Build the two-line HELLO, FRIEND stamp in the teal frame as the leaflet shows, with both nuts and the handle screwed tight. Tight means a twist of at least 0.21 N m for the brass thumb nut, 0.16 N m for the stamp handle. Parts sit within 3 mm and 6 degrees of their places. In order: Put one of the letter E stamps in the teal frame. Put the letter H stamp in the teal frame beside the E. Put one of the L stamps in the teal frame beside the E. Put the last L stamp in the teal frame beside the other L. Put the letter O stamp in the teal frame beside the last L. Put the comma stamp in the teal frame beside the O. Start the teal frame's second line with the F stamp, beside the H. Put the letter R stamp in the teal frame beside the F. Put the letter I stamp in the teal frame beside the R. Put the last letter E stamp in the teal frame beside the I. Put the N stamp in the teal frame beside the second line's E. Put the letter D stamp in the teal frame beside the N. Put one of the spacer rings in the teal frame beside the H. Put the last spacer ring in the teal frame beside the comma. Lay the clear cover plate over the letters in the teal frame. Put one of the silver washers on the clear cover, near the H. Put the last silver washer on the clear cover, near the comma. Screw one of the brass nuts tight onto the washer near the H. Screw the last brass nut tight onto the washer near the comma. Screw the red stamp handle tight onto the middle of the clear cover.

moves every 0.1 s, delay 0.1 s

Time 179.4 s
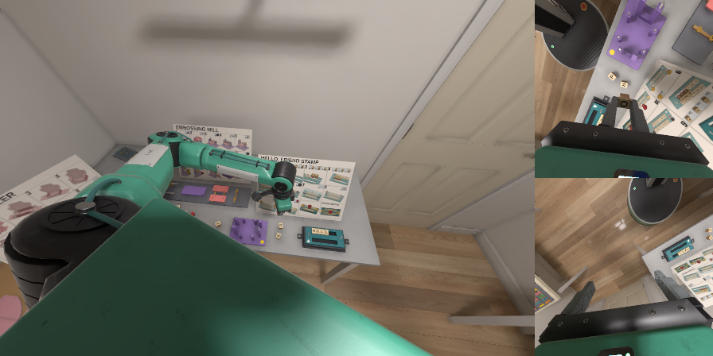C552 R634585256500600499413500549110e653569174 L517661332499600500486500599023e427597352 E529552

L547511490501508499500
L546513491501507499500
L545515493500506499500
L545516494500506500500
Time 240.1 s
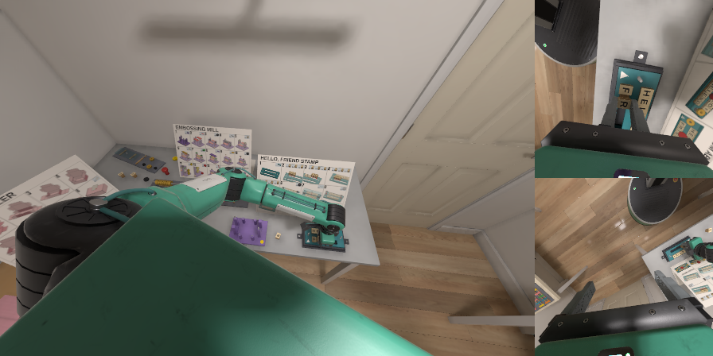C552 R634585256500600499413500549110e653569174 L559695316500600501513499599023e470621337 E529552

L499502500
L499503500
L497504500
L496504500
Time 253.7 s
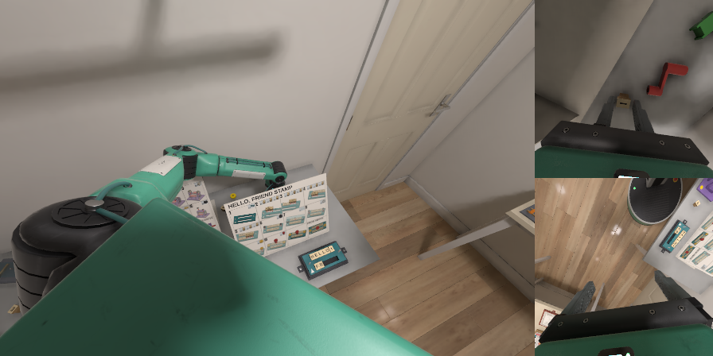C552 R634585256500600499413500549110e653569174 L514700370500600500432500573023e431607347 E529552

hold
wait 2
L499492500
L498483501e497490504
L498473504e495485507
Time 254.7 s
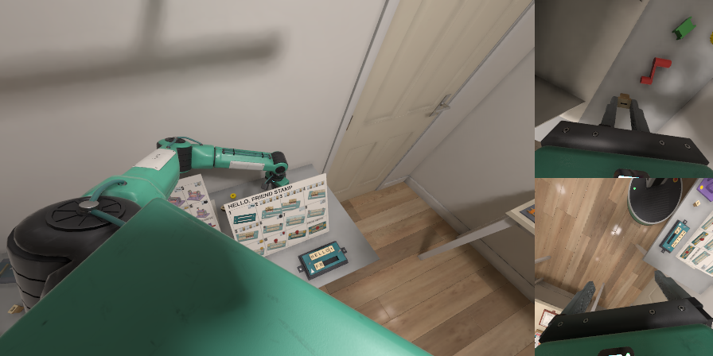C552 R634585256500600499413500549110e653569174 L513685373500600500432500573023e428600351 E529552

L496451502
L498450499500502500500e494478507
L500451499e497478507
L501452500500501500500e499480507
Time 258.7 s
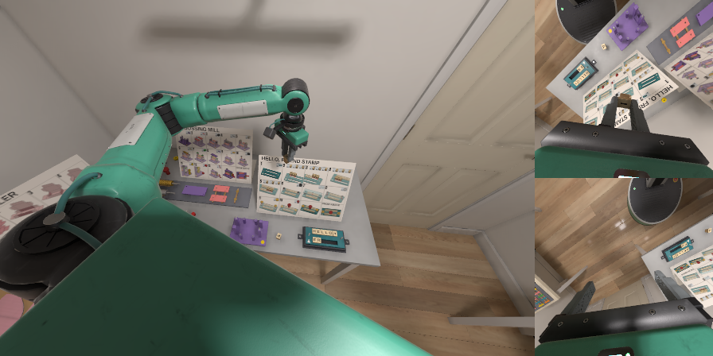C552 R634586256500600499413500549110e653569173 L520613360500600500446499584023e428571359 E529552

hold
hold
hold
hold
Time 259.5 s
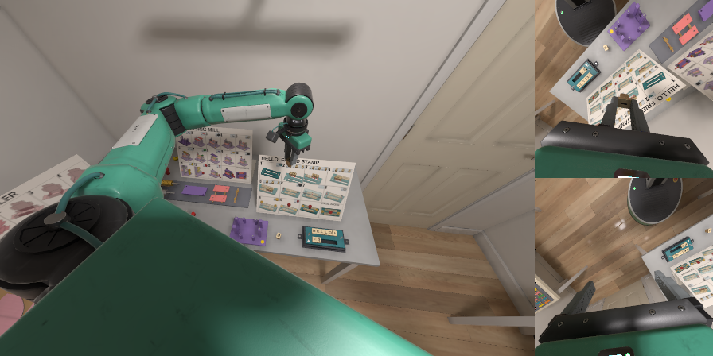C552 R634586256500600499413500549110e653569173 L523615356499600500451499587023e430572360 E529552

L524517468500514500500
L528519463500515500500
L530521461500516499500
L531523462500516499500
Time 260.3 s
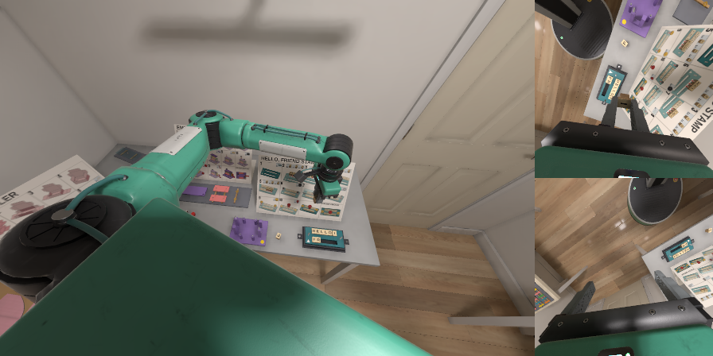C552 R634586256500600499413500549110e652569173 L547635329499600501492499600023e457583359 E529552

L521538480500510499500
L520541481500508499500
L518543483500507500500
L516544485500505500500
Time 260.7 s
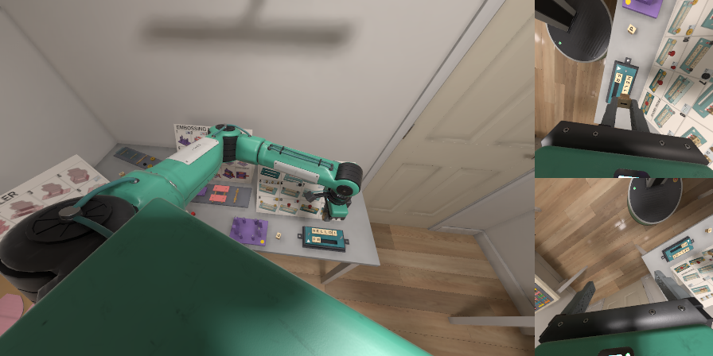C552 R634586256500600499413500549110e653569174 L556652320500600500505500600023e468592354 E529552

L515544488501505499500
L512542490501505499500
L508537493e512514488
L505531497500502499500
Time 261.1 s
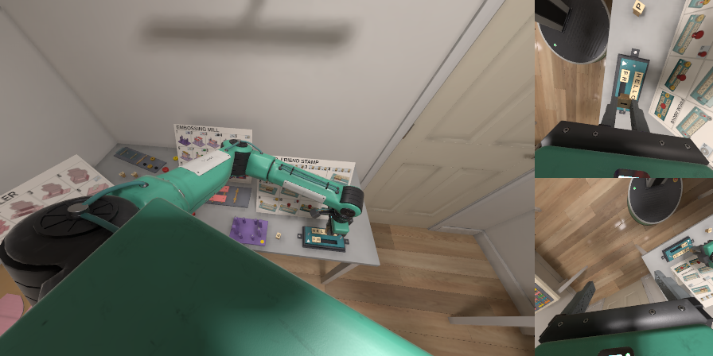C552 R634586256500600499413500549110e652569174 L563671315499600501513499599023e476601348 E529552

L502523500
L500517501
L499513501
L498512500
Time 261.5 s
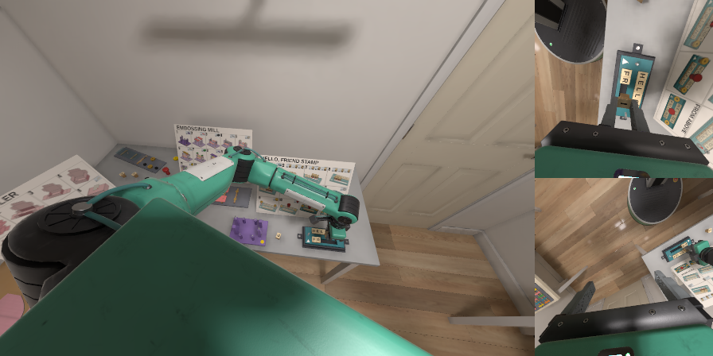C552 R634586256500600499413500549110e652569174 L564681315500600501514499599023e478606345 E529552

L498511500
L498509501
L498506501
L499504501
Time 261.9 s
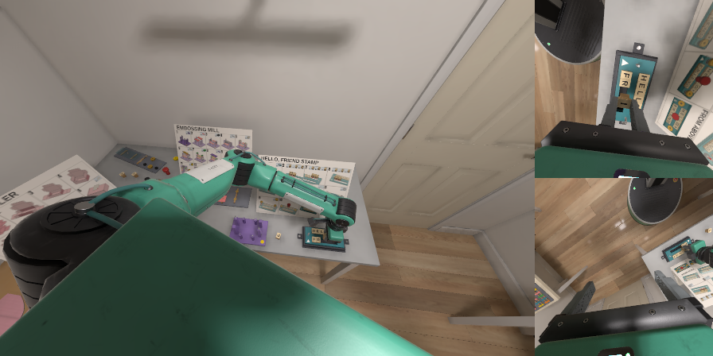C552 R634586256500600499413500549110e652569174 L564685315500600501514499599023e477608344 E529552

hold
hold
hold
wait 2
L499501499
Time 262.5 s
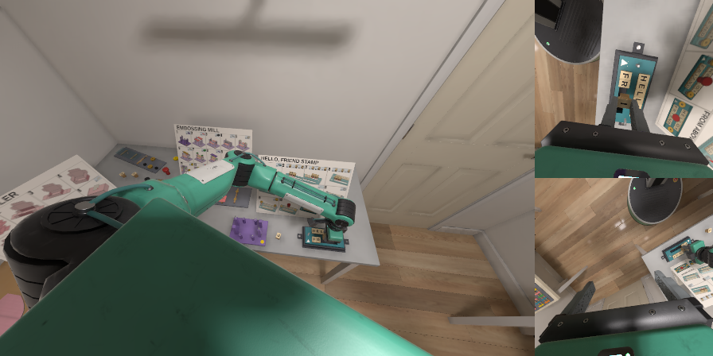C552 R634586256500600499413500549110e652569174 L564686316500600501514499599023e478608343 E529552

L499503499
L498506499499500500500
L498507498
L498508498499500500500
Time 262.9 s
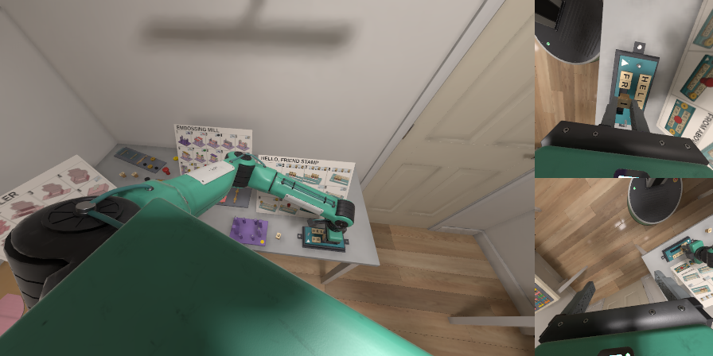C552 R634586256500600499413500549110e652569174 L564688315500600500514500599023e478609343 E529552

L499508499499500500500
L499507500
L499505500
L499504500
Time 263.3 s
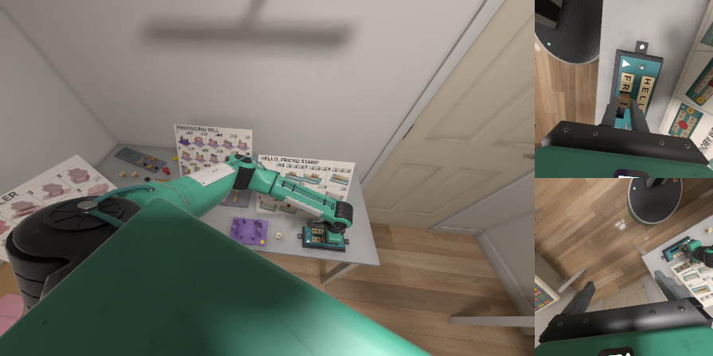C552 R634586256500600499413500549110e652569174 L564692315500600499514501599023e478611341 E529552

L499503500
L498502500
hold
hold
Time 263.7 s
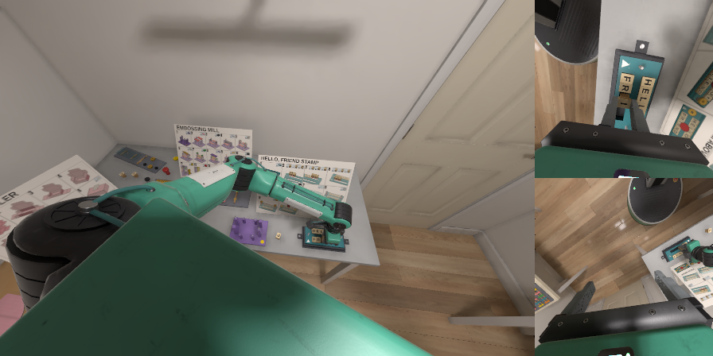C552 R634586256500600499413500549110e652569174 L564693315500600499514501599023e478612341 E529552

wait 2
L499499499500501500500
L498500499499501500500
hold
L498500499
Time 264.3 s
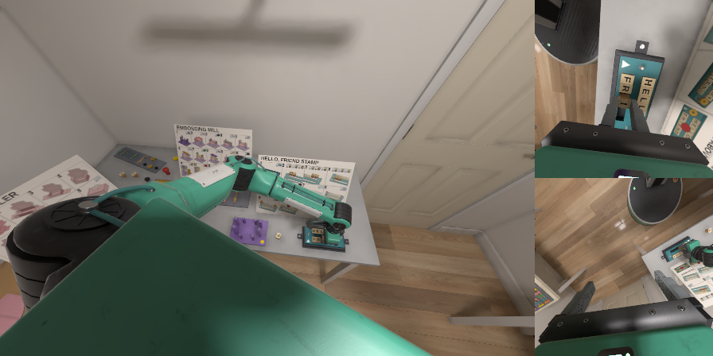C552 R634586256500600499413500549110e652569174 L564694315500600498515502599023e478612341 E529552

L498500499
hold
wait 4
L500500500
L500501499
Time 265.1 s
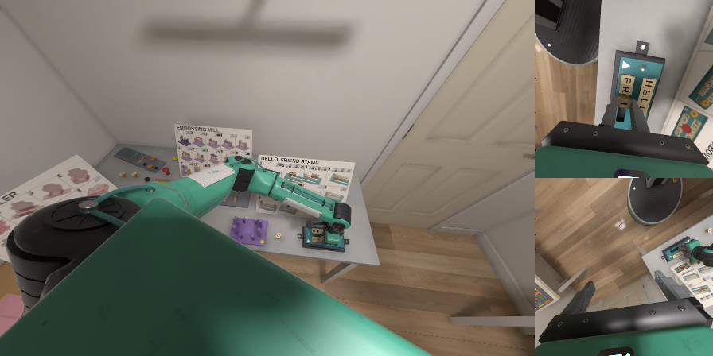C552 R634586256500600499413500549110e652569174 L563694315500600498515502599023e477612341 E529552

hold
L499501499
hold
L499500500
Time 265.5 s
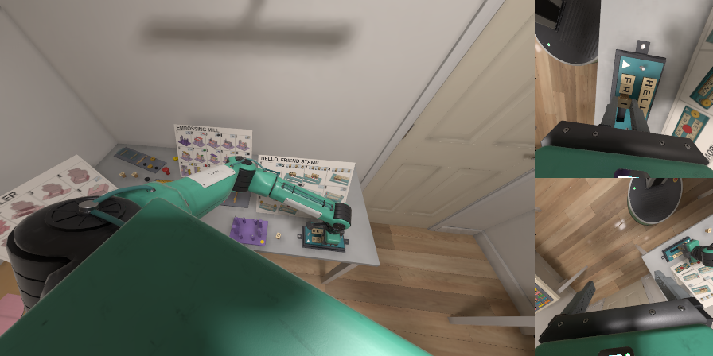C552 R634586256500600499413500549110e652569174 L564695315500600498515502599023e478612340 E529552

L499500500
hold
hold
hold
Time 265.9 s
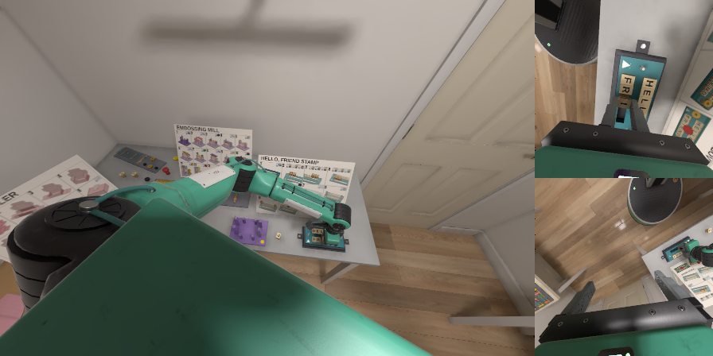C552 R634586256500600499413500549110e652569174 L564695315500600498515502599023e478613340 E529552

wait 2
L499500499
L499501499
L499502499
L499503500
L497504500
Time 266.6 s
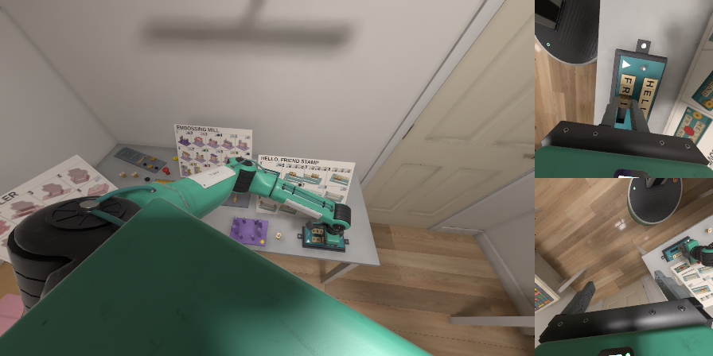C552 R634586256500600499413500549110e652569174 L564696315500600498515502599023e478613340 E529552

L496503500
L496503500
L498503500
L498502500
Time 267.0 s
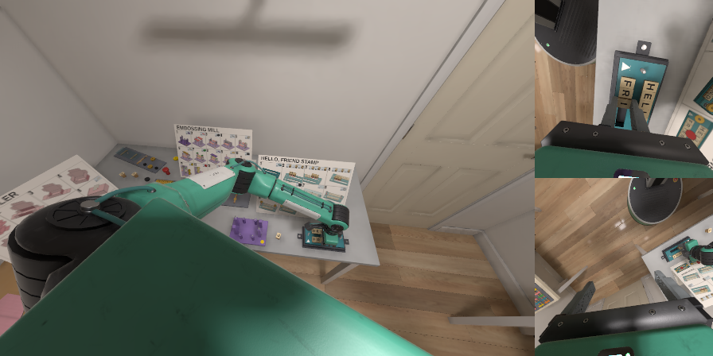C552 R634586256500600499413500549110e653569174 L563698315500600498515502599023e477614340 E529552

L499501499
hold
hold
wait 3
L498499500500500500515
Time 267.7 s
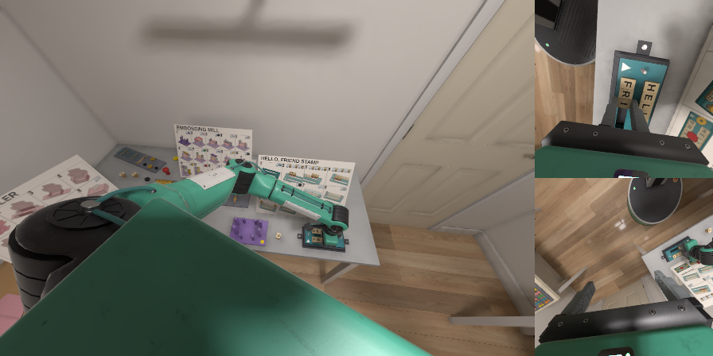C552 R634586256500600499413500549110e652569174 L563698315500600498515502599023e477614339 E529552

L498499500500500500505
hold
hold
hold
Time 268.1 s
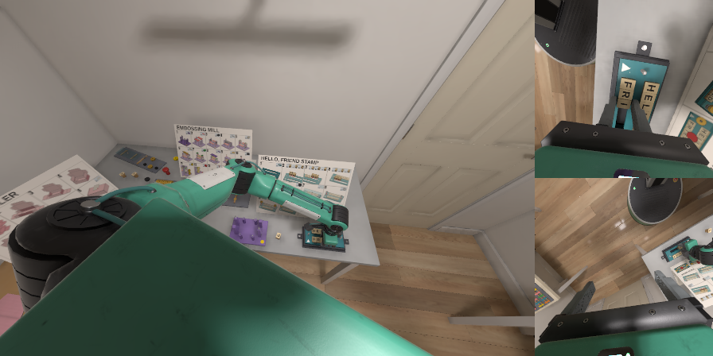C552 R634586256500600499413500549110e652569174 L563698315500600498515502599028e477614339 E529552

hold
L499491499e502494504
L498481499501500500500
L497471500502499500500
L494465500502498500500
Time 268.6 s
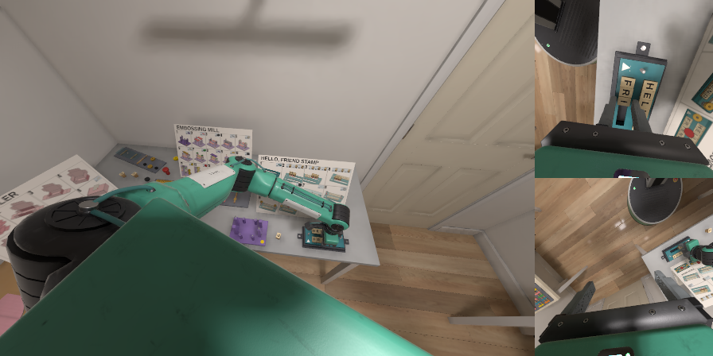C552 R634586256500600499413500549110e652569174 L563695315499600499515501599028e477612341 E529552

L484462502501494500500
L472464504501490500512
L462467508500487500500e465486517
L458470509500486500500
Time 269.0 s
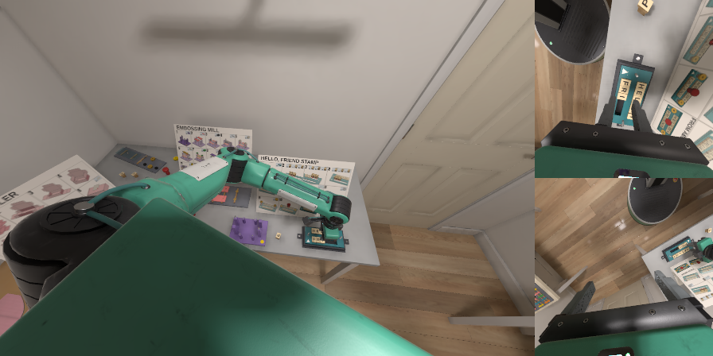C552 R633586256500600499413500549110e652569174 L557680316500600501506499600039e470607347 E529552

L457472508500485500500
L458473507500485500500
L457474507500485500500
L456475508499485500500
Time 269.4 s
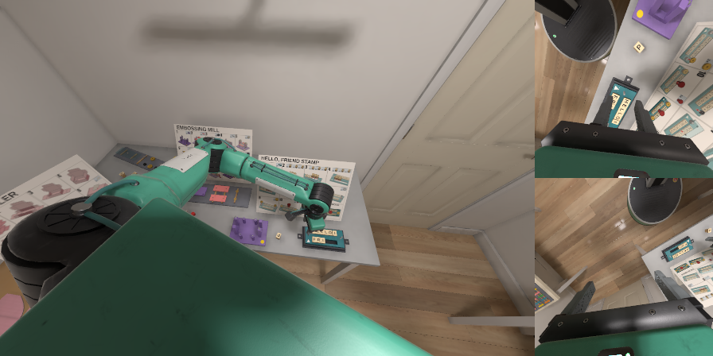C552 R634586256500600499413500549110e653569174 L538666320500600501482499598040e448600353 E529552

L456476509499485501500
L457476510500485501500e457483502
L456477511500484500500e455481500
L454478511500483500500
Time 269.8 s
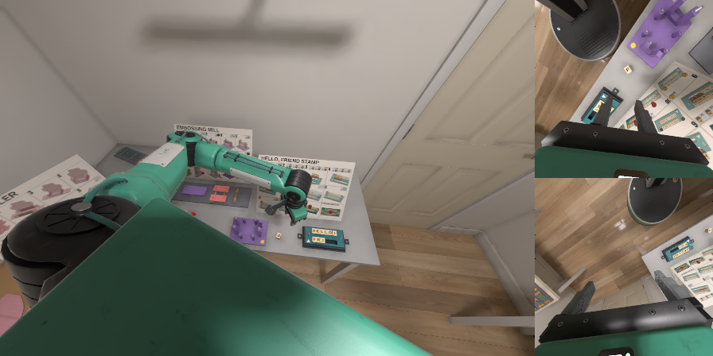C552 R634586256500600499413500549110e653569173 L522657324500600501464499593040e434596354 E529552

L455480510500483500500
L457481509500483500500
L457486508499483500500
L456489507500483500500
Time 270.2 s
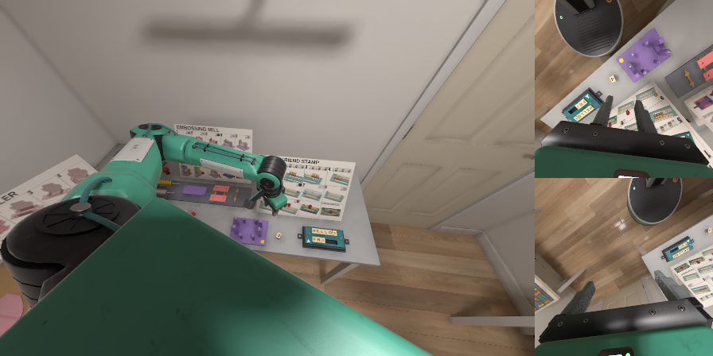C552 R634586256500600499413500549110e653569174 L504648328500600501442499581040e413588351 E529552

L457491506500482501500
L459492506500482501500
L458492507500483500500
L456491507500483500500
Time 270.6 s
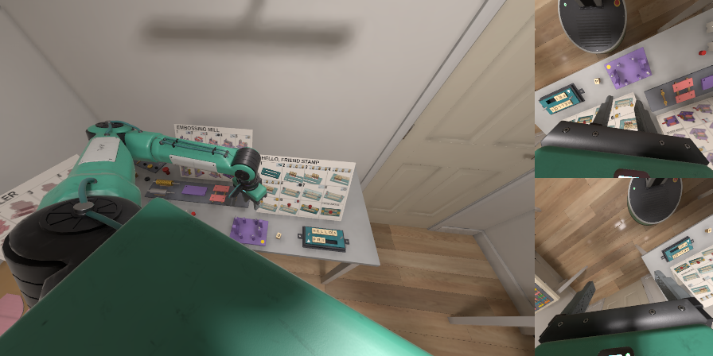C552 R634586256500600499413500549110e653569174 L486644332500600501423499563040e394581343 E529552

L456492506500483500500
L458495507500482500500
L459496507500482500500
L458496506500483500500
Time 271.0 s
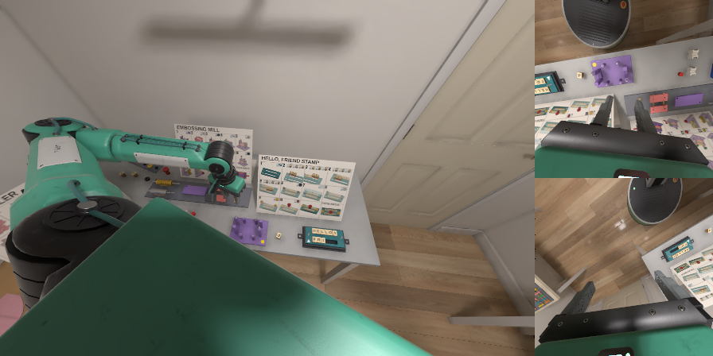C552 R634586257500600499413500549110e653569174 L468641335500600501409499541040e376570330 E529552

L458495506500483500500
L458494506500483500500
L457492507500483500500
L456492508500482500500
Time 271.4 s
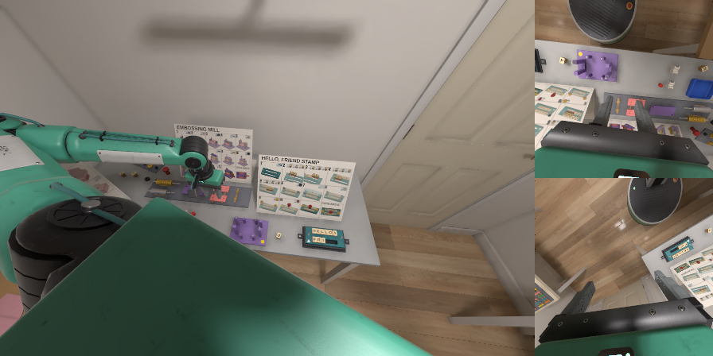C552 R634586257500600499413500549110e653570174 L450640339500600501401500517040e364558316 E529552

L455493509500482500500e484475464
L453495510500483500500e486478464
L452496511500483500500
L452497513500483500500
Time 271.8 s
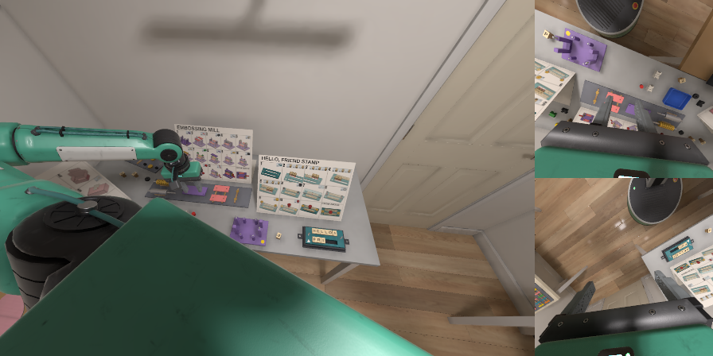C552 R634586257500600499413500549110e653570174 L431637343500600500400500491040e356547300 E529552

L453497514500484500500
L453495515500484500500
L453495514500485500500
L453495514500485500500e497494483
